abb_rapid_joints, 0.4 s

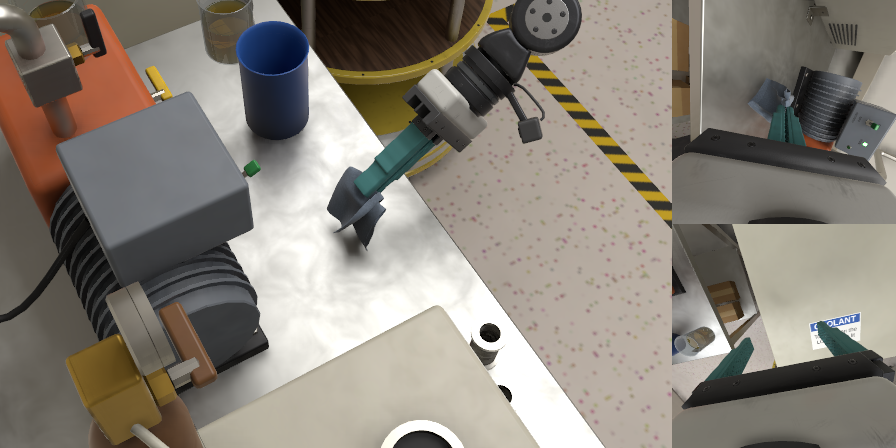R joints -34 21 1 93 -8 71 38, 504 96 260, 0 0 -100, 0 -100 0, 110. L joints 93 47 30 82 53 40 -26, 459 758 80, 84 5 -54, 54 3 84, 2. Camera 772 1207 890, -27 -45 -85, -87 49 1
T_ROB_R: MoveAbsJ [-34.1,21.5,0.8,92.7,-8.2,71.3,37.8], vmax, fine, tool0;
T_ROB_R: g_MoveTo 110.0;
T_ROB_L: MoveAbsJ [92.8,47.2,29.5,82.4,52.8,40.2,-26.0], vmax, fine, tool0;
T_ROB_L: g_MoveTo 2.3;

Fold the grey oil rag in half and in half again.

T_ROB_L: MoveAbsJ [75.9,35.6,8.4,82.5,31.5,41.7,-1.5], vmax, fine, tool0;
T_ROB_L: g_MoveTo 0.0;
